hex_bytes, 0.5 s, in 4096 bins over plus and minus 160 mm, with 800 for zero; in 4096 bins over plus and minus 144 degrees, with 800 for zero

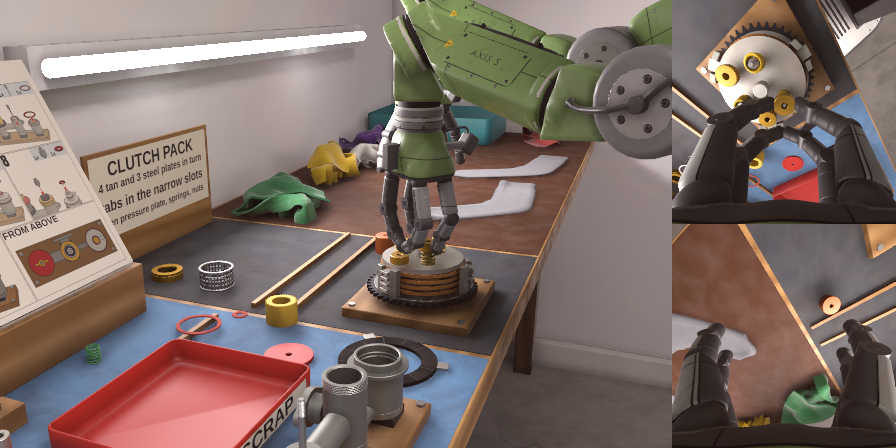R 144 250 1172, 0 100 0, -81 0 -59, 126, tips 18 -74 147, 18 74 146, -18 74 146, -18 -74 147. L 101 290 853, 1 100 0, 47 0 -88, 17, tips 19 17 146, 18 -17 146, -18 -6 143, -18 5 142. Base. Camera 391, 0 29 96, 100 1 0

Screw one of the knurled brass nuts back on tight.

8008008008008008000008008008008008008008008008008008008008077C68007FD8018CDCE580490C8618006AE8868007338548008BD855800800800
